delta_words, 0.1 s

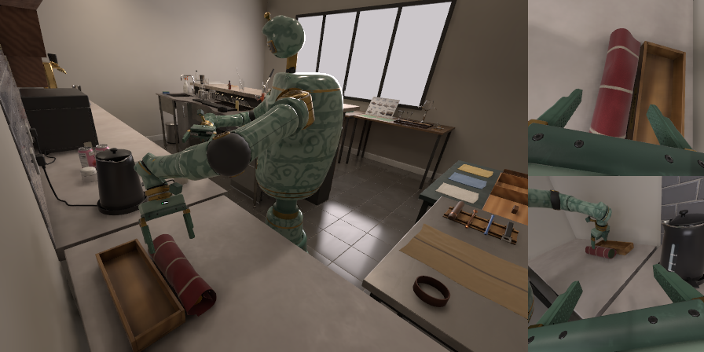R -285 334 1081, -10 21 -97, -100 -1 10, 110. L -225 456 538, 33 83 -44, -75 -5 -66, 100. Base. Camera 557, 2 41 91, 100 -6 0

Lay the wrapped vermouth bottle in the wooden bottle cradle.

R right 0 L right 2 down 6 away 1 tipaway 0 close 14 B500500500
